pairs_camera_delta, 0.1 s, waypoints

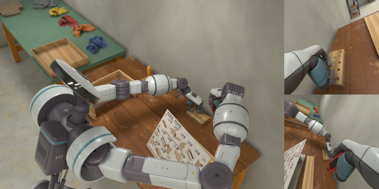R 388 75 1541, 2 73 68, -8 -68 73, 32, tips -1 31 149, 30 77 153, 8 89 155. L 384 123 2071, 9 77 64, -93 -16 33, 6, tips 24 -40 133, 27 -77 135, 8 -55 93. Base. Camera 1500, -1 -75 -66

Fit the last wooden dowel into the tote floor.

R: position x=-1 y=-1 z=+0 rotation rx=+0.2 ry=-0.1 rz=-0.2 grip=-15 thumb thumb_x=+18 thumb_y=+44 thumb_z=-14 index index_x=+0 index_y=-21 index_z=-9 middle middle_x=-1 middle_y=-21 middle_z=-8 | L: position x=+0 y=+4 z=+3 rotation rx=+0.2 ry=+0.2 rz=+0.5 grip=-1 thumb thumb_x=+0 thumb_y=+0 thumb_z=+0 index index_x=+0 index_y=+0 index_z=+0 middle middle_x=+0 middle_y=+0 middle_z=+0 | base forward=+0 left=+0 turn_left=+0.0
